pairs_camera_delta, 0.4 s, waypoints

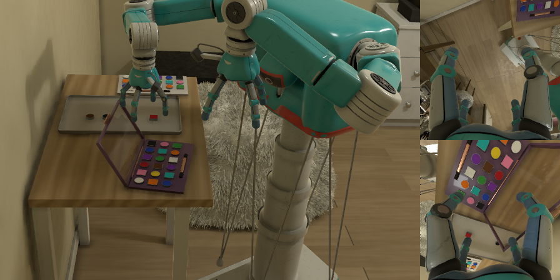R -185 -91 1588, -6 85 52, -95 -21 24, 113, tips 0 -64 123, 64 0 123, 0 63 123, -63 0 123. L 52 -68 1182, -6 85 52, -54 -47 70, 126, tips 0 73 123, 73 0 123, 0 -73 123, -73 0 123. Base. Camera 911, 6 -85 -52

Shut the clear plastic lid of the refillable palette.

R: position x=-29 y=+1 z=-12 rotation rx=+0.9 ry=-10.7 rz=-6.1 grip=-1 thumb thumb_x=+0 thumb_y=+0 thumb_z=+0 index index_x=-1 index_y=+0 index_z=+0 middle middle_x=+0 middle_y=+0 middle_z=+0 ring ring_x=+0 ring_y=+0 ring_z=+0 | L: position x=+0 y=+0 z=+0 | base forward=-1 left=+0 turn_left=+0.0
